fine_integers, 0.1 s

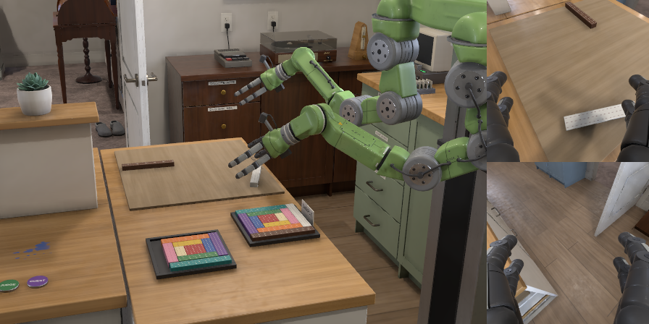R 376 -708 1033, 63 -52 -57, -64 -77 0, 126, tips 18 -72 146, 18 72 147, -18 72 147, -18 -72 147. L 542 -163 987, 68 -46 -58, -56 -83 0, 126, tips 18 82 141, 18 -82 141, -18 -82 141, -18 83 141. Base. Camera 1002 1491 1641, -25 -90 -36, -96 27 0
37628,-70838,103254,23868,-8680,12427,12610,1843,-7185,14640,1842,7165,14653,-1842,7155,14676,-1842,-7157,14657,54201,-16296,98669,24556,-7574,12739,12610,1842,8244,14127,1842,-8232,14141,-1842,-8229,14138,-1842,8276,14105,0,0,0

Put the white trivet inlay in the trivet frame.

37608,-70839,103234,23870,-8660,12426,12610,1843,-7207,14643,1842,7091,14658,-1842,7147,14682,-1842,-7076,14692,50969,-20183,97587,25757,-5429,13345,12610,1842,8321,14165,1842,-8234,14138,-1842,-8289,14130,-1842,8246,14113,-17,-10,-3
